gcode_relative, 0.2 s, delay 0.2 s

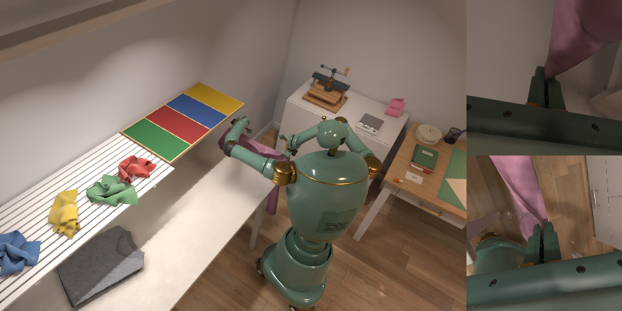R 438 83 872, 37 -6 -93, 65 -69 30, 3. L 725 377 871, 63 12 -76, -58 73 -37, 2. Base. Camera -940 753 2302, 69 -16 -70, -16 -98 8

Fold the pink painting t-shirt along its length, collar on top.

T1 G91 G1 X0.0 Y0.0 Z0.0 A0.0 B0.0 C0.0 S4.4
T2 G91 G1 X0.0 Y0.0 Z0.0 A0.0 B0.0 C0.0 S0.5
